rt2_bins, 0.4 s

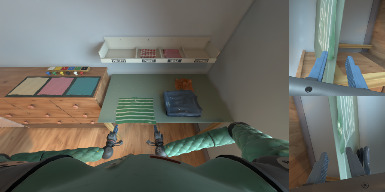R 436 -97 762, 95 11 -30, 29 9 95, 36. L 434 249 761, 95 -10 -30, -29 10 -95, 36. Base. Head 0 52. Camera 132 2 1620, 61 0 -79, 0 -100 0

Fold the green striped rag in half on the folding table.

0 129 128 126 127 124 128 172 129 128 126 127 125 127 172 128 128 128 128 128
